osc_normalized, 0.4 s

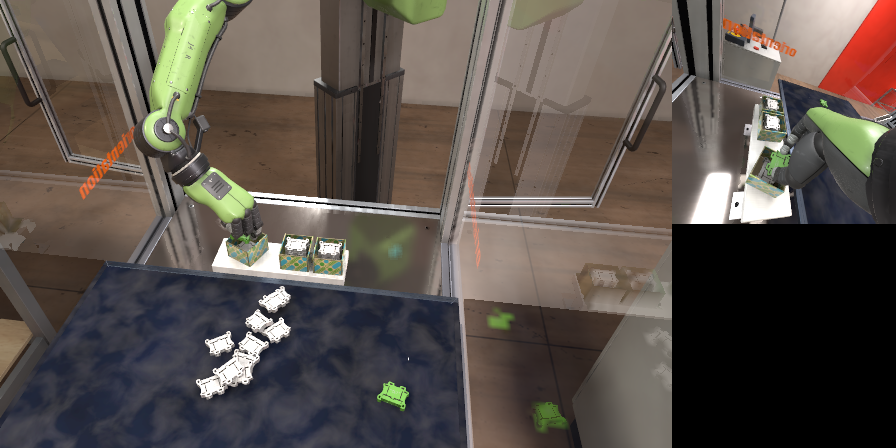R 327 -632 155, -6 15 -99, 93 35 0, 12, tips 15 28 124, 16 65 125, 6 45 63, -10 43 56. Camera 947 -898 758, -59 45 -67, 60 80 0

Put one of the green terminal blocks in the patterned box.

[-0.001, 0.003, -0.036, 0.000, 0.000, 0.000, 1.00, 0.000, 0.000, 0.000, 0.000, 0.000, 0.000, 0.000, 0.000, 0.000, 0.000, 0.000, 0.000]
